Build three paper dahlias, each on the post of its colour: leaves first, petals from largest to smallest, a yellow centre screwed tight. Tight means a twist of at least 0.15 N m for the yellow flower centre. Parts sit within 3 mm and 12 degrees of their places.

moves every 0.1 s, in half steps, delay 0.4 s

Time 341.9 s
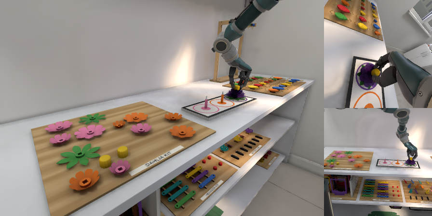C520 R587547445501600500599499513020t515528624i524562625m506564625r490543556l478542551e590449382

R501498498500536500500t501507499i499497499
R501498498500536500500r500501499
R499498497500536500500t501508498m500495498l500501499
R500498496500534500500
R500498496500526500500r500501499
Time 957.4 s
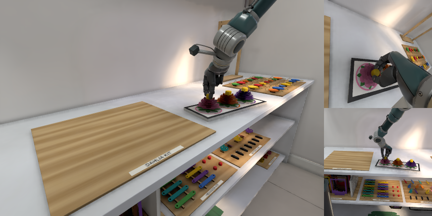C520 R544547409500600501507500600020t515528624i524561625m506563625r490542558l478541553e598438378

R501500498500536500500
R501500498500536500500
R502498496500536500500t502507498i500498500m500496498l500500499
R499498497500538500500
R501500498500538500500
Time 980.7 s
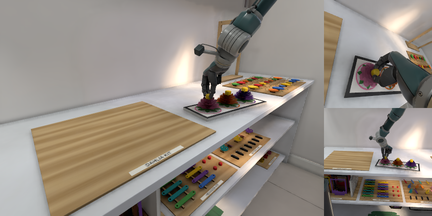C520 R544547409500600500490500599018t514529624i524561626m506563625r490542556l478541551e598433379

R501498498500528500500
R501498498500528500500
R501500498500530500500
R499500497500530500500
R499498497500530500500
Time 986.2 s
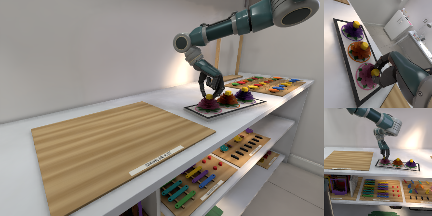C520 R544547409500600499595499468027t515525624i524566625m506567625r490543557l478541551e584475374

hold
R501498498502498501500r500500502l501500502
R501498498502492501500r500500502
R501498498500482500500l500500502
R502498496500470500500l500500502
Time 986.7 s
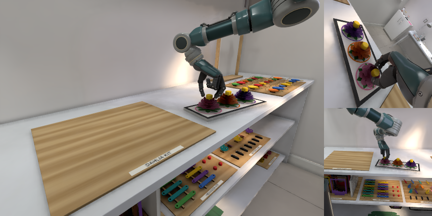C520 R544547409500600499595499468035t515522624i523571626m506572625r490540564l478540557e584475374

R502496496500464500500
R502496496501462498500
R501496498501460498500
R499498497500460500500
R499498497500460500500
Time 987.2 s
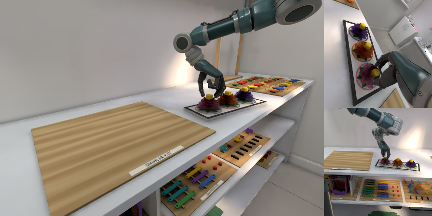C520 R544547409500600500599500484035t515522624i523571626m506572625r490540566l478539559e586473375

R501500498500460500500
R501500498500462500500
R502498496500462500500
R500498496502460501500
R499498497501460503500
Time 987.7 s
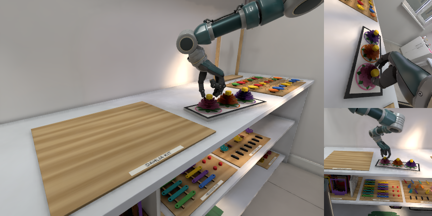C520 R544547409501600500597499524035t515522624i523571626m506572625r490540566l478539559e590467375

R499498497499462502500
R501498498500462500500
R501498498500460500500
R501498498500460500500
R499498497500462500500
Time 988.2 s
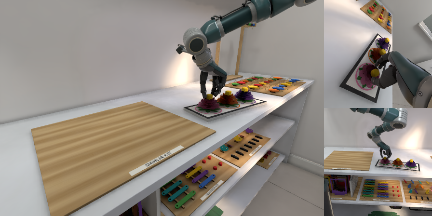C520 R544546409500600500584500554035t515522624i523571626m506572625r490540566l478539559e593461376

R500500496500462500500
R499498497502460501500
R499498497502460501500
R500498496500462500500
R502498496500462500500
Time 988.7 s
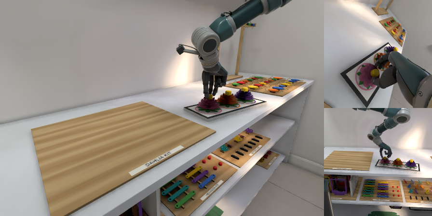C520 R544546409500600500559500581035t515522624i523571626m506572625r490540566l478539559e597453377

R501498498500462500500
R499498497499460502500
R499498497499460502500
R499500497500462500500
R499500497500462500500
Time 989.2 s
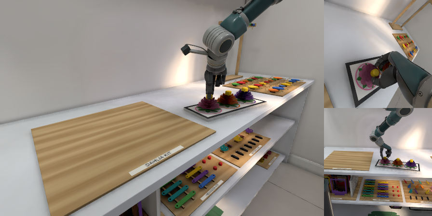C520 R544546409501600500526499596035t515522624i523571626m506572625r490540566l478539559e598443378

R501498498502460501500
R501500498500460500500
R499500497500462500500
R499500497500468500500
R502500496500478500500
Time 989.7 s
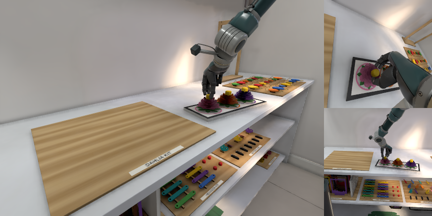C520 R544547409500600500486500599035t515522624i523571626m506572625r490540566l478539559e598432379

R501500498500488500500
hold
R499498497499498502500
hold
hold
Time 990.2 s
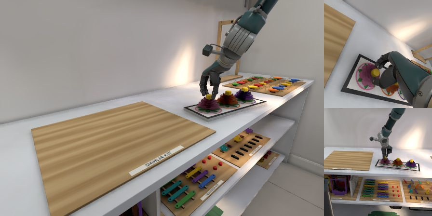C520 R544547408501600500462500593035t515522624i523571626m506572625r490540566l478539559e597429379

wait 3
R498500499
hold
R498498499
hold
hold
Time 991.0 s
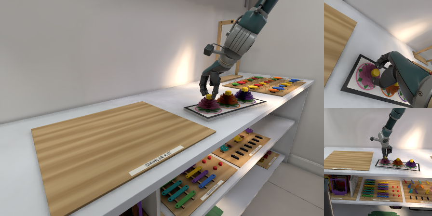C520 R544547408500600500461500592035t515522624i523571626m506572625r490540566l478539559e597428379

R502498496t500503500i500497500m500497500
R504498495t500505500i500495500m500495500
Rt500505500i500495500m500495500
Rt500505500i500495500m500495500
R499500497t500504500i500495500m500495500
Rt500504500i500495500m500495500
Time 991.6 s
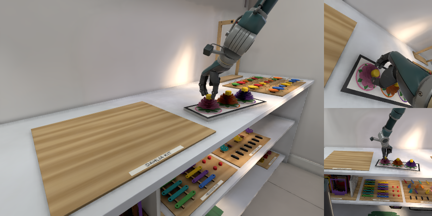C520 R544547409500600500461500592033t515523624i523570626m506570625r490540566l478539559e597428379

Rt500499500i500494500m500495500
Rt500504499i500498499m500498499
Rt501511497i499496498m500496498r500500498l500500498
Rt502518495i499494498m500494497r500500497
Rt502519495i499493498m500493497l501500497
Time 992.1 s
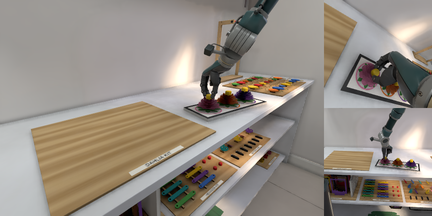C520 R544547409500600500461500592021t515527625i524562626m506563626r490540566l478539559e597428379

Ri499492498m500492497r500500497
Ri499491497r500500497l501501498
Rl501501498
Rr500500497l500500498
R499498497502504501500l500500498
R499498497502510501500r500501497l500500498
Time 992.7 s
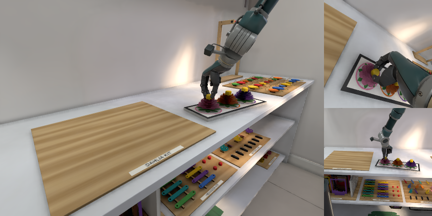C520 R544547408500600500461500592018t515529624i524562625m506562625r490540562l479539556e597428379

R499498497500518500500
R501498498500526500500r500501498l500501498
R501498498500530500500
R499498497501530498500
R499498497501530498500r500501499l500501499
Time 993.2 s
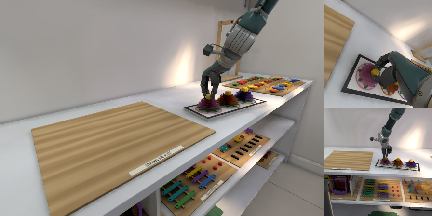C520 R544547408499600500468500595018t515529624i524562625m507563625r490541558l479540553e597429379

R501498498500530500500
R501498498500530500500
R501498498500530500500
R499498497500530500500
R499498497500530500500
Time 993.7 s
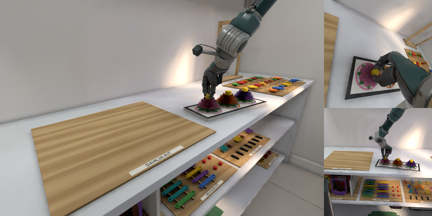C520 R544547408500600500495500600018t515529624i524562625m507563625r490542557l478542551e598435379

R501498498500530500500t504518494r500501499
R501498498500530500500
R501498498500530500500
R501498498500530500500
R501498498500528500500
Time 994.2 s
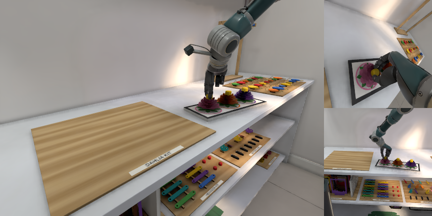C520 R544547409500600500523500597018t515529624i524562625m507563625r490542556l478542551e598441378

R499498497501530498500
R499498497501530498500
R499498497500530500500
R501498498500530500500
R501498498500530500500
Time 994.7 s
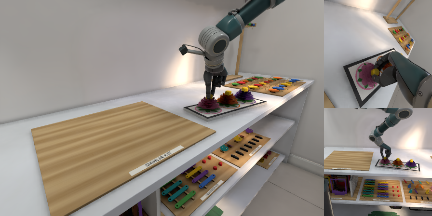C520 R544547409500600500549500587018t516529624i525562625m507562625r490543556l478542551e597449377

R502498496500530500500
R502498496502530501500
R499498497502530501500
R501498498500530500500
R501498498500528500500e488516501
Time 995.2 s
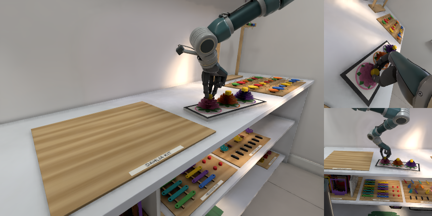C520 R544547409500600500571500571018t516529624i525562625m507562625r490543556l478542551e596456376

R502498496500528500500
R502498496500530500500
R502498496500530500500
R501498498500530500500
R501498498500530500500
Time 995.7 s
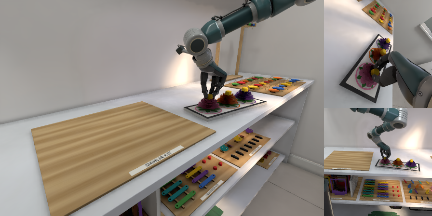C520 R544547409500600500586500551018t516530624i525562625m507562625r490543556l478542551e593461376

R499498497500530500500
R499498497500530500500
R501498498500530500500
R502498496500530500500
R502498496500530500500
